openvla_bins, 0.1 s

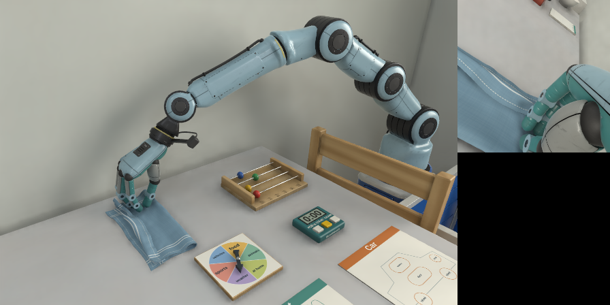R -220 128 873, -5 91 42, -79 22 -57, 5, tips 18 46 147, 25 67 149, 5 69 149, -15 69 145, -33 72 130. Camera 1267, 1 -89 -45

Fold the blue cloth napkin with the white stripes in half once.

128 129 128 128 128 128 0 128 126 129 128 129 128 128 128 128 128 128 128 128 128 128
